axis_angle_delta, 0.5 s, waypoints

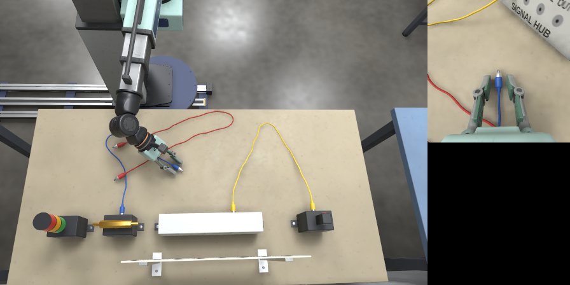R 127 -687 20, 65 -38 -66, -50 -87 0, 31. Camera 189 -983 1073, 7 34 -94, 100 -2 6

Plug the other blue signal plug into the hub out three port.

position: 0.0 0.0 0.0; rotation: 0.77 0.63 0.14 0.1; gripper: 0.0
